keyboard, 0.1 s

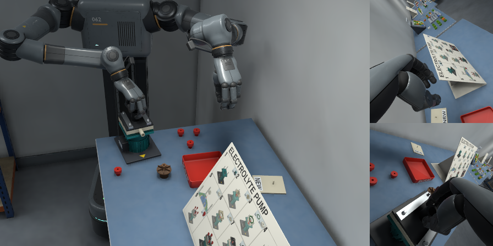R -166 897 1332, -1 100 -2, 71 -1 -70, 21, tips 17 28 123, 25 66 124, 6 66 125, -14 43 56. L 130 700 1105, 0 100 1, -34 -1 94, 24, tips 17 -26 124, 25 -67 124, 6 -67 124, -13 -41 66. Base. Camera 1066, 1 58 82, 100 -2 0

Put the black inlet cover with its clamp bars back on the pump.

R> a1 f1 w1 x15 thumb -2 -14 8 index 0 7 3 middle 0 7 4
